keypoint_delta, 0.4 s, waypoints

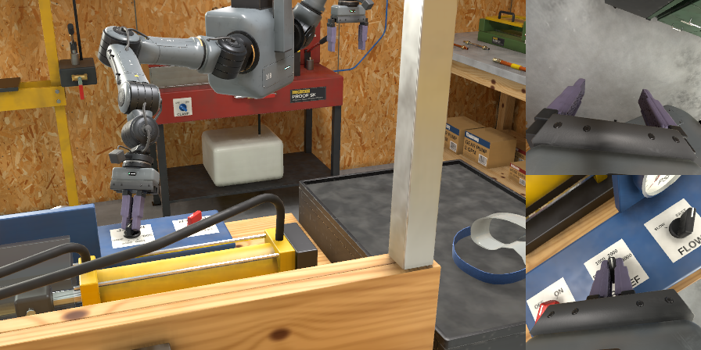R -299 613 1232, -7 82 -57, -99 0 12, 12. L 250 371 1942, -2 100 -5, -93 -4 -37, 94. Base. Camera 1581, -1 38 93, 100 2 0

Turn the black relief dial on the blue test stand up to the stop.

R521501493445500507472500516 L500500500 B500500500
